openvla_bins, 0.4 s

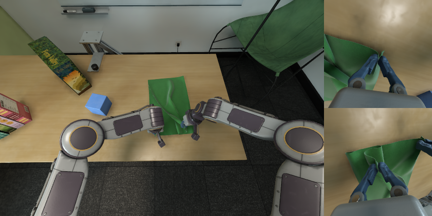R 115 87 642, -30 43 85, -93 5 -36, 2. L -31 124 654, 0 44 90, -100 9 -4, 2. Base. Head 0 63. Camera 1416, 0 -45 -89

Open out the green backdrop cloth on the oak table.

135 126 120 126 129 138 0 121 120 118 130 139 122 0 128 128 128 128 128
